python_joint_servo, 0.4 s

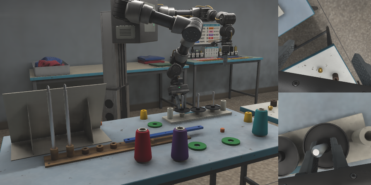R joints 76 -10 -145 105 -71 -32 84, 372 -170 76, 30 -34 -89, -75 -66 0, 23. L joints 90 31 -102 84 -78 2 144, 573 263 273, 0 0 -100, 0 100 0, 110. Torso joints 884. Camera 649 -1589 485, -34 91 -22, 94 35 -2
right.servo_j([1.323, -0.174, -2.538, 1.838, -1.233, -0.567, 1.473])
right.gripper.move(0.023)
left.servo_j([1.577, 0.533, -1.780, 1.471, -1.367, 0.026, 2.511])
left.gripper.move(0.110)
torso.move(0.884)

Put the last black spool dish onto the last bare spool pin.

right.servo_j([1.304, -0.172, -2.544, 1.813, -1.223, -0.574, 1.457])
right.gripper.move(0.017)
